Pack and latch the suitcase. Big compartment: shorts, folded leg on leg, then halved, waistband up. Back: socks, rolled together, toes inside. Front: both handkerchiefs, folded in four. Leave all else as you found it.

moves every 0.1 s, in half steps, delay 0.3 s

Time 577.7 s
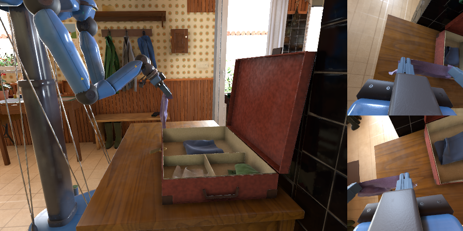C514 R494538519560579514506513401002e403525465 L491537561560579492505487401002e386529556

R462536502499500504500 L462534500499500504500
R460534500499500506500 L462534502499500504500
R464534500499500506500 L464534502501500506500
R466534501501498506500 L464536502501500506500
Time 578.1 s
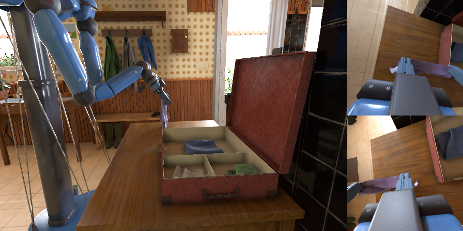C514 R491548519557581515506514401002e400526462 L488547561557582492504487401002e381530555

R464536502501498506500 L466534501501502506500
R464534502501500506500 L464534502499502506500
R464536500499500506500 L464536500499500506500
R464536500499498506500 L464536500501500506500
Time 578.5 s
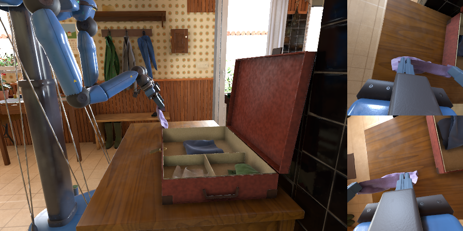C514 R482555519553584515506514401002e395528459 L479554561554584491505487401002e372530554

R464536500501498506500 L464534500501502506500
R464534502501500506500 L464536500499502506500
R464534500499500508500 L465536499499500506500
R465534499499498508500 L464536500499500508500
